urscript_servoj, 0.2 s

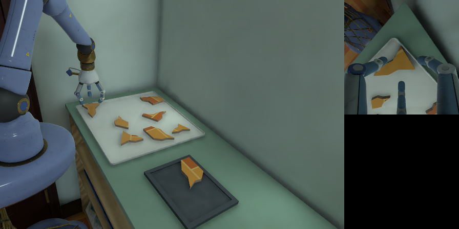R joints -46 27 -5 112 5 40 22, 375 294 53, 0 2 -100, 96 30 1, 75, tips 0 -44 147, 41 24 147, -40 23 147. Torso joints 480. Base. Camera 83 -787 616, 50 71 -50, 84 -54 8
servoj([-0.8070, 0.4712, -0.0793, 1.9509, 0.0790, 0.7039, 0.3765])
rq_move(121)
set_thumb([0.000, -0.044, 0.147])
set_index([0.041, 0.024, 0.147])
set_middle([-0.040, 0.023, 0.147])
set_torso([0.480])
set_base([0.000, 0.000, 0.0000])

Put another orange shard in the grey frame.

servoj([-0.8046, 0.4797, -0.0759, 1.9604, 0.0841, 0.6765, 0.3750])
rq_move(122)
set_middle([-0.039, 0.022, 0.147])
